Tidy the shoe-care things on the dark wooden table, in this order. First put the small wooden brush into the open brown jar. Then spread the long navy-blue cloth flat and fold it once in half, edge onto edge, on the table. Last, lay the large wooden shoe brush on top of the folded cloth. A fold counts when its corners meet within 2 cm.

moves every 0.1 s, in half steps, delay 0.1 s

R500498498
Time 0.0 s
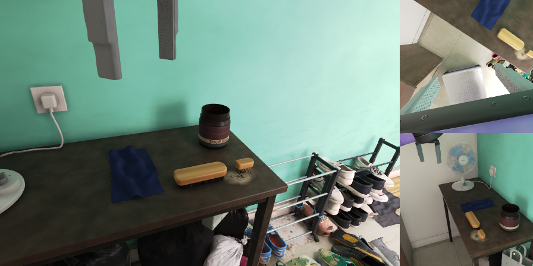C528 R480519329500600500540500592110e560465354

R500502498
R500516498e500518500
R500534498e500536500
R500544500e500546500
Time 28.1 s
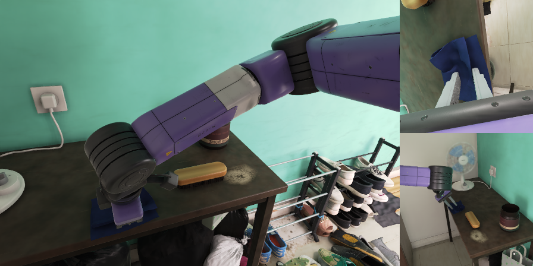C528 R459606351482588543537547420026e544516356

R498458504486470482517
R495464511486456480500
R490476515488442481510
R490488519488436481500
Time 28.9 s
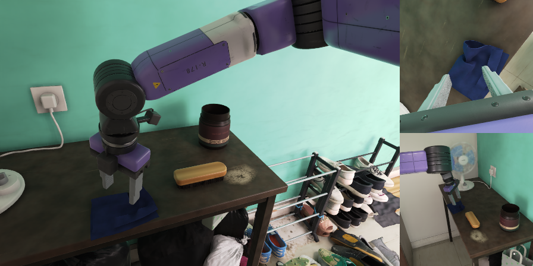C528 R456598358486598514594517471072e543498356

R491496521492430481509
R493496521492432483500
R494494519492438485503
R496496514493454487500
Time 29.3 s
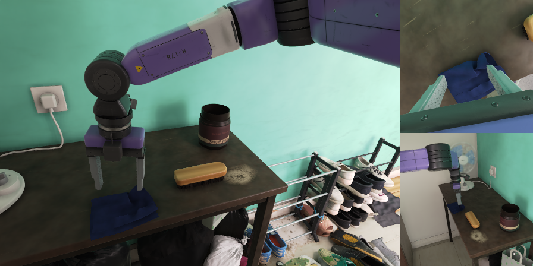C528 R454598363496600502598504521084e536499356

R499496508497472492500
R500496504498486496500
hold
hold
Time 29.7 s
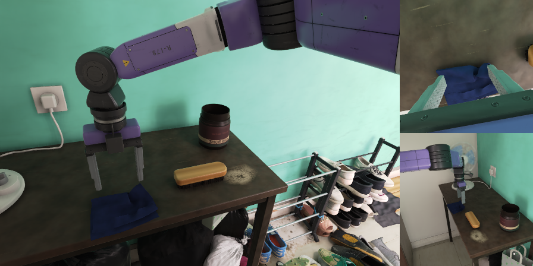C528 R454597364501600499592500540084e533500355

hold
R501514494502502500497
R499532490502504500496
R499544488500504500500
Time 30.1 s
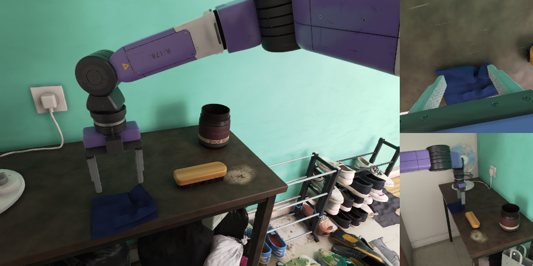C528 R453601363501600500592499538083e532502355

R499546490500504500500
R501536492
R500520498
R500508500
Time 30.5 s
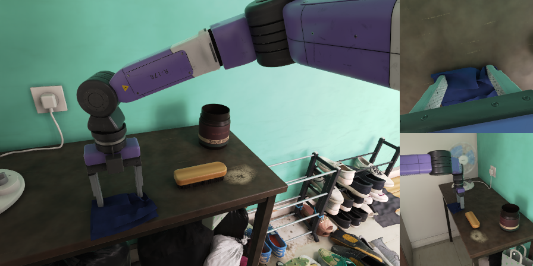C528 R453609362501600499593499537080e530507354

hold
hold
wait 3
R502502500
hold
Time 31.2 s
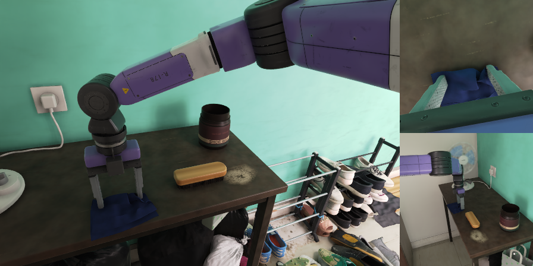C528 R453610362501600500593499537080e530507354

R500500498
R500500496500500500500
R503500492
R506500487500500500506
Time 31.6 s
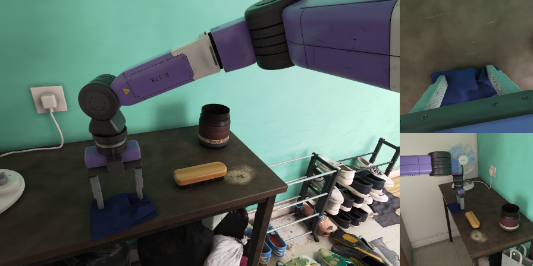C528 R453610362501600499593500537080e531507354

R509500479
R511500473500500500510
R514500469
R514500463
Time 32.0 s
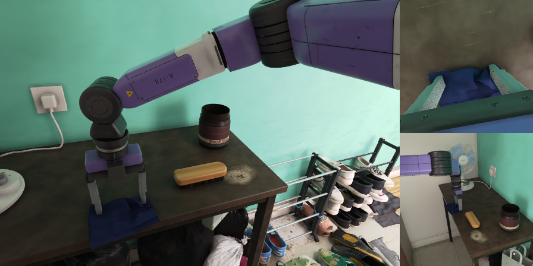C528 R456610357500600500593500536090e533506355

R515500461
R515500461500500498505
R515500461
R514502465
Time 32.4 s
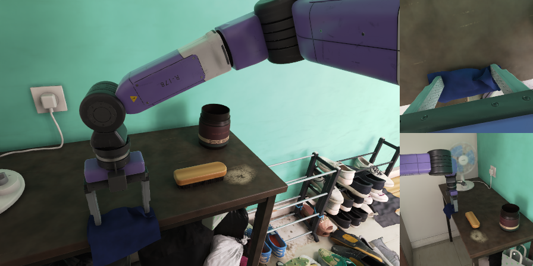C528 R458610349501600500593500536095e535505355

R511502473
R508500485
R502502498
R497502510
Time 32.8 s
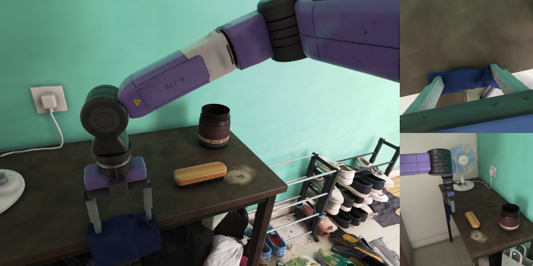C528 R460610346500600500593500536095e535504355

R491502525
R486502537
R485502543
R485502545500500500500
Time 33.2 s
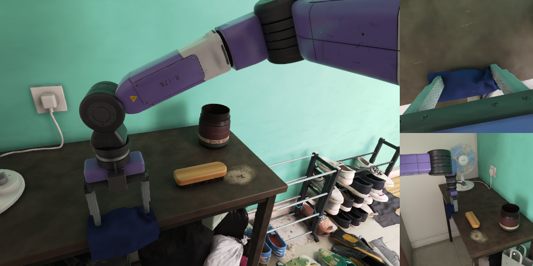C528 R457610353501600499593500536095e534505355

R483502546
R483502546
R481502546
R483502544
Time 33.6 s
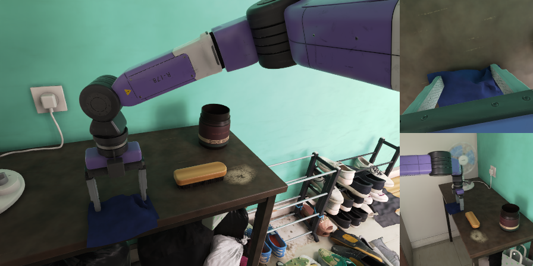C528 R453610363500600499593500536095e530508354

R485502543
R486502537
R489502525
R494502513
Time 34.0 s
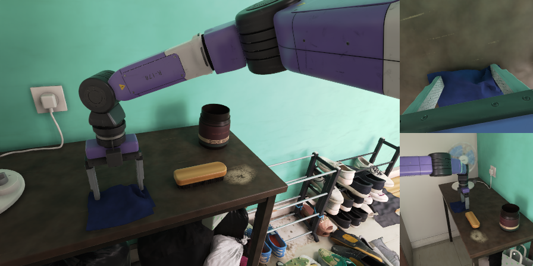C528 R450610371500600499593500536095e526510353

hold
R500502502
hold
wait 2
R500492500
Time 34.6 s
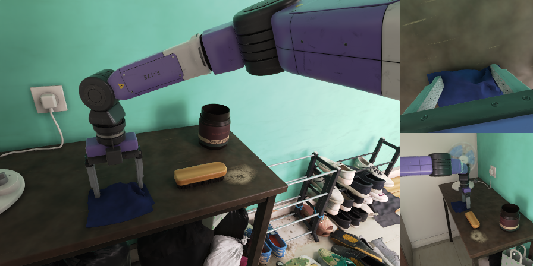C528 R450610372500600499593500536095e526510353

R502480498500500500490
R506462497500500500490
R513448493500500500490
R525446491500500500484
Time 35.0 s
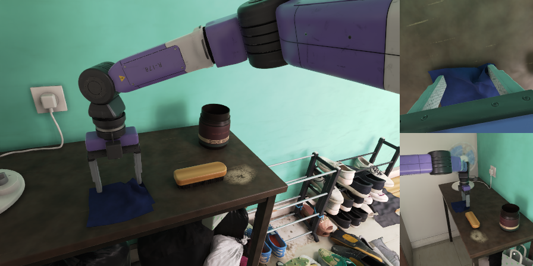C528 R451603371500600499593500536085e529505354

R536454488500500500475
R531466490
R521478490
R511488493
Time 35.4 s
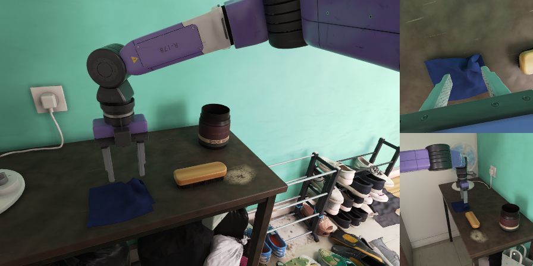C528 R457596369500600500593500536060e536499356

hold
hold
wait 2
R502504486500500500497
R503510470500498500489
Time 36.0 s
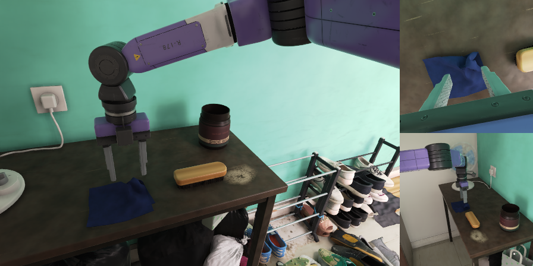C528 R458596369500600499593500536060e537499356

R506520450
R508528434502500500492
R510530431
R510530435
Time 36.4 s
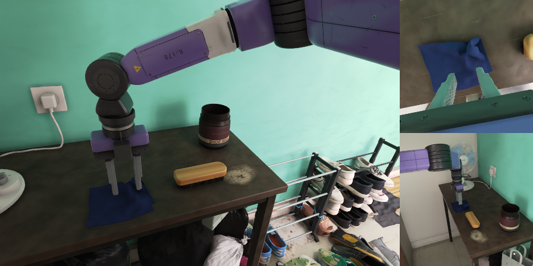C528 R459601357500600500593499537041e537500356

R508532451
R505532470
R504524486
R503514492
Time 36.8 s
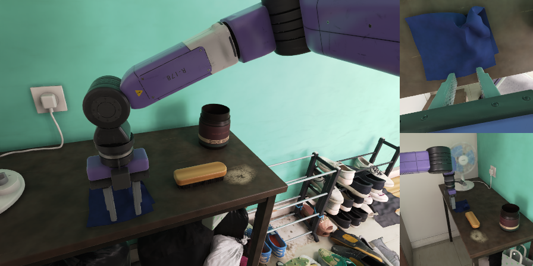C528 R461609348500600500593500537041e536503356

hold
R500500498
hold
hold
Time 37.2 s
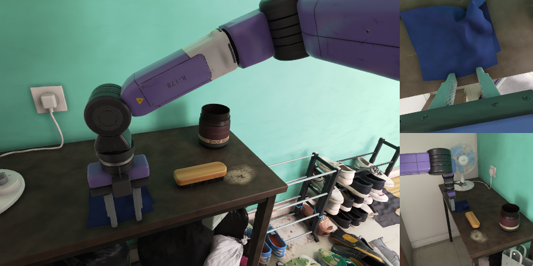C528 R461610347500600500593500537041e536504356

R500496500500500500497
R500498500
R500502500
R502506498
R502506498
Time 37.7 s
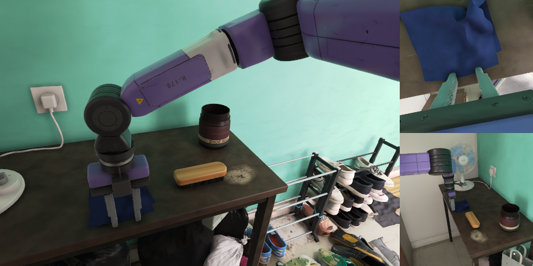C528 R461610348500600500593500537038e536504356

hold
hold
R502504498500500500495
hold
hold
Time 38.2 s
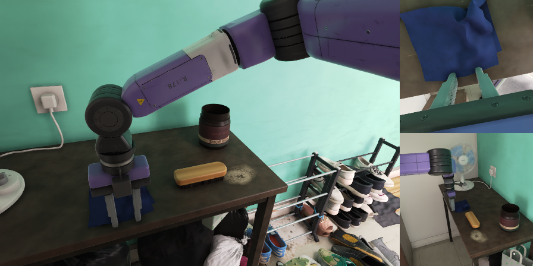C528 R461610348500600500593500537038e537504356

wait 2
R502502498
hold
R502504498
R500504498500500498495
hold
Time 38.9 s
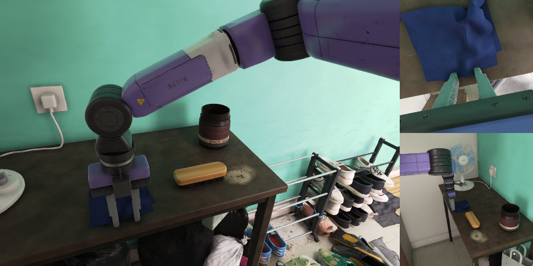C528 R461610348500600500593500537029e536504356

R502504498500500500495
hold
R502502498500500500494
hold
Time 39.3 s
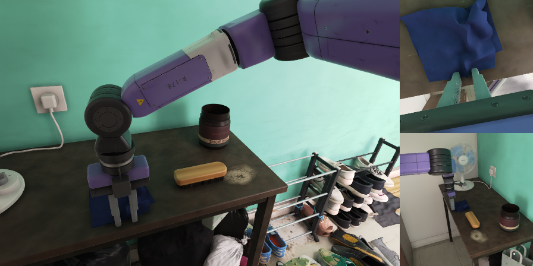C528 R460610347500600501593500537018e536504356

R502504498500500498496
hold
R502504498498500500495
hold
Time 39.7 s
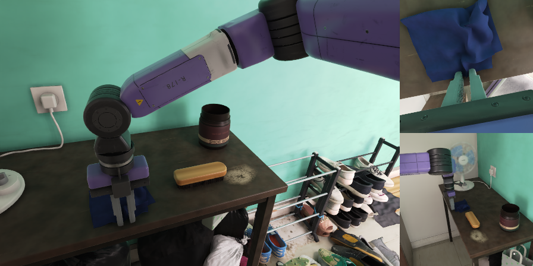C528 R460610347500600501593500537009e536504356

R502504498500500500497
hold
R502502498
hold
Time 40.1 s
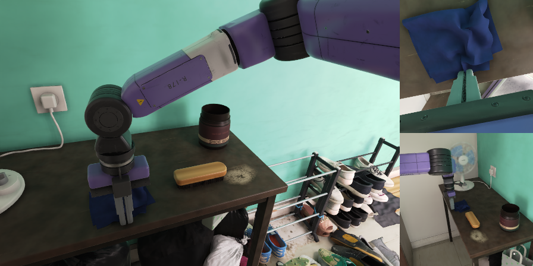C528 R461610348500600501593500537003e536504356

R502504498
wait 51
R502502498
R502498500498502498500
R499488506
R494476513
R489462523500500500495
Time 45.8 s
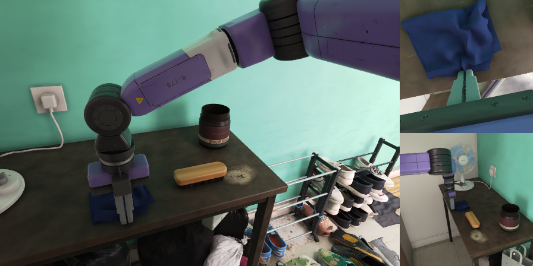C528 R460609349501600500593500537003e536502356

R486454533
R481452544
R478454554
R475456560
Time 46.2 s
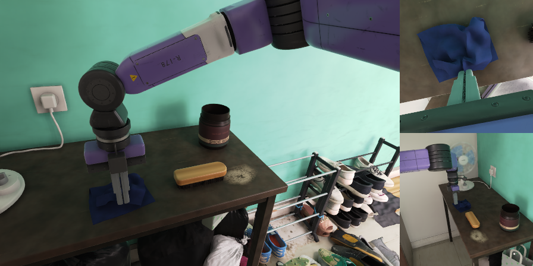C528 R457600357501600500593500537002e535498355

R472460565
R472474569
R472488569
R470506569
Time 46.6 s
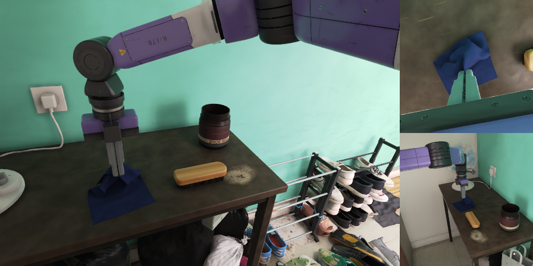C528 R450593372501600499593500537002e528499354

R470520567
R475530558
R483534544
R489528527
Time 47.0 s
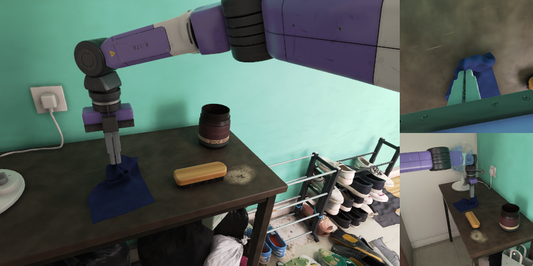C528 R444598386501600499593500537002e517508350

R494518513
R499508506
hold
hold
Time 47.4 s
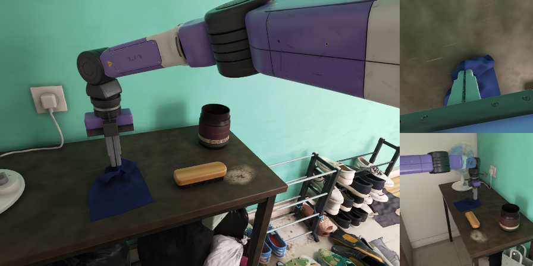C528 R443602389501600500593500537002e515510349

hold
R498500504
R497506508
R494512513
R491516521
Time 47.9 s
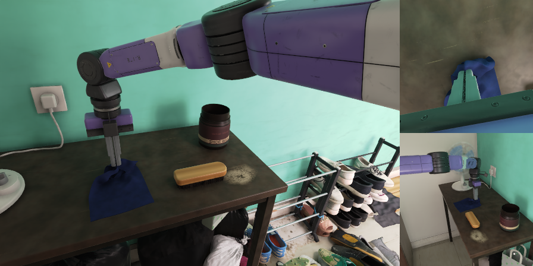C528 R443603391501600500593500537002e512512348

R492514517
R497508510500500500528
R499502506
hold
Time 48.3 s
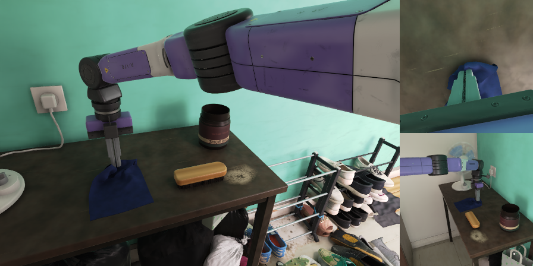C528 R441606394501600499593500537002e506516344

hold
hold
hold
hold
hold
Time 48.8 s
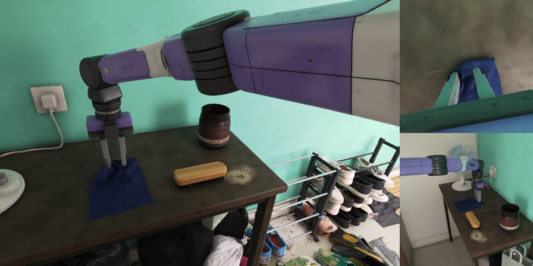C528 R441606394501600499593500537030e506516344

R500488496500500500505
R503476492500500500517
R506462487
R509454477500500500521
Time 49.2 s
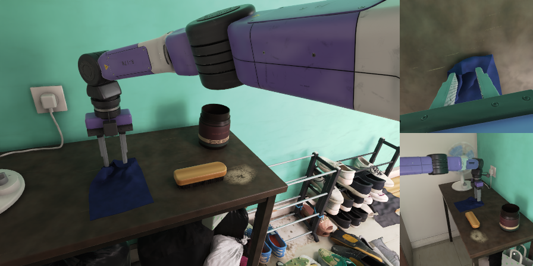C528 R442602393501600499593500537047e510512347

R515460459500498500500
R525474442500496500512
R531488427500494500500
R532496419498492500509
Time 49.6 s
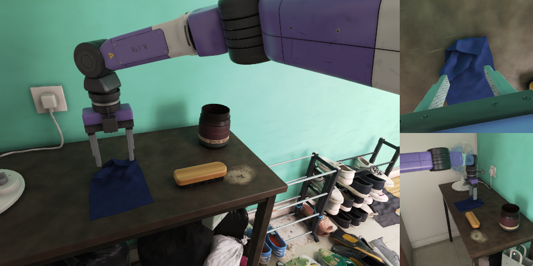C528 R446597381501600501592499539071e523504352

R531500421498492500500
R528500429498492500504
R520500448
R514498467498498500500
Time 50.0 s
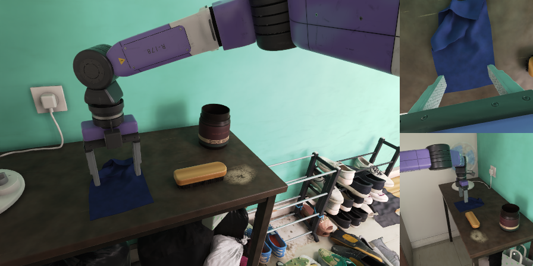C528 R452597366501600500590499544084e531500355

R506498483
hold
hold
hold
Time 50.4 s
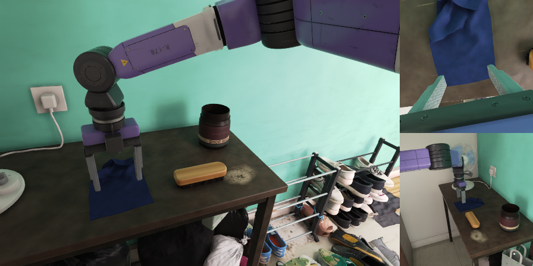C528 R453597364501600499590500544084e532499355

R500514500500502500500
R500534500500504500500
R498546500500504500500
R498550502502504500500
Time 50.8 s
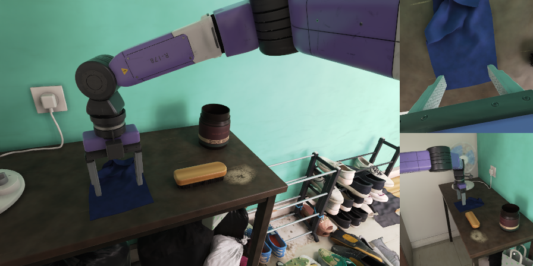C528 R453604364501600499591500542084e531504355

R500538502
R500520500
R502508500
hold
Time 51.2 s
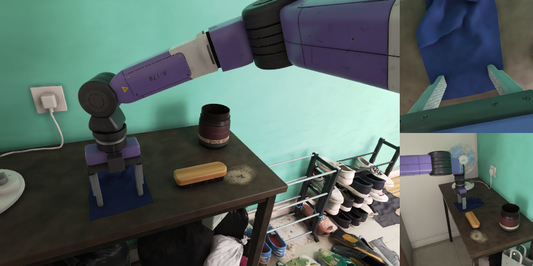C528 R453610365501600500591499541084e529508354

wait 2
R500498498
R500502498
R500504498
hold
R500502496500510500500
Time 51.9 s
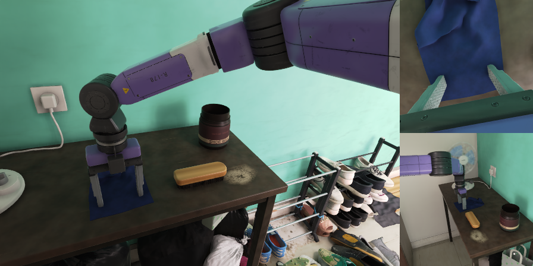C528 R453610365500600500591500541084e530508354

R497500492500524500500
R495500489500534498500
R493500489500538500500
R495502489500538500500
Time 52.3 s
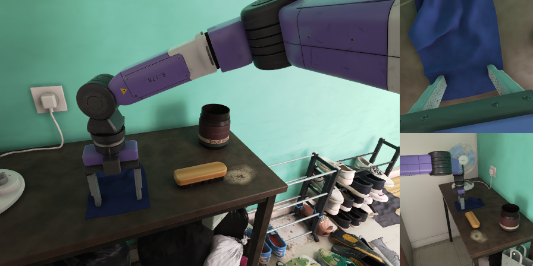C528 R452610363500600500598500520084e529507354

R495502489500538500500
R493500487500540500500
R493502487500540498500
R493502489500538500500
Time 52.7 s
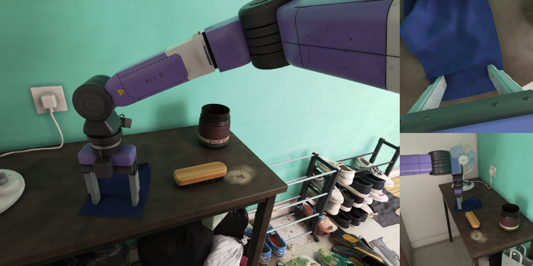C528 R450610361500600500600500490084e527507354

R495502489500538500500
R495500489500538498500
R495502487500538500500
R495502489500540500500
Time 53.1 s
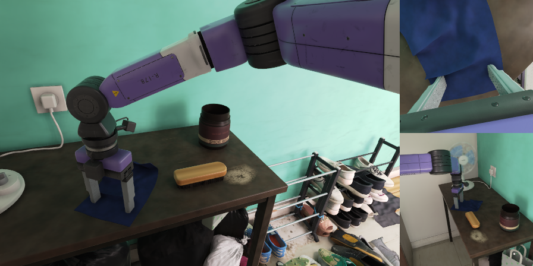C528 R449610359500600500593500463084e526507353

R495500489500540498500
R493502487500538500500
R495502487500538500500
R495502489498538500500
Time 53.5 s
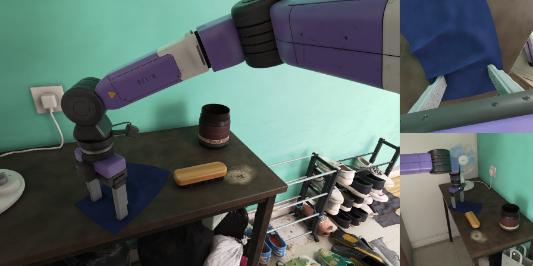C528 R448610356500600500578500437084e525506353

R495502489498538500500
R497502490500540498500
R495502487500540498500
R495502487500538500500
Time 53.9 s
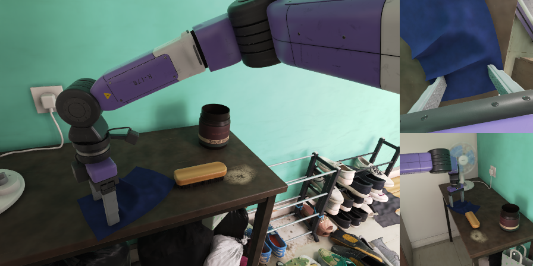C528 R446610354500600500557500418084e523506352

R497502488500538500500
R497502490498530500500
hold
hold
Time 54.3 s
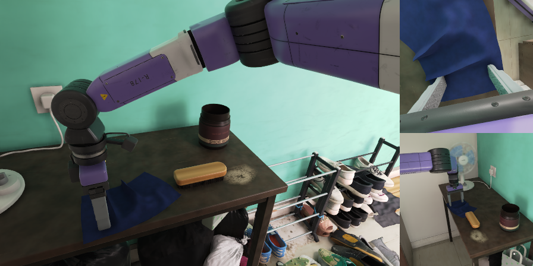C528 R445610353500600500539500408085e523506352

hold
R502502496500504498500
R500502496500508498500
R499502494498516500500
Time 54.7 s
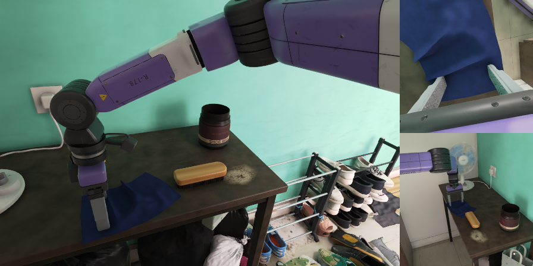C528 R445610353501600500536500407084e522506352

R499502492500526500500
R499502492500532500500
R497502490500536500500
R497502490500538500500
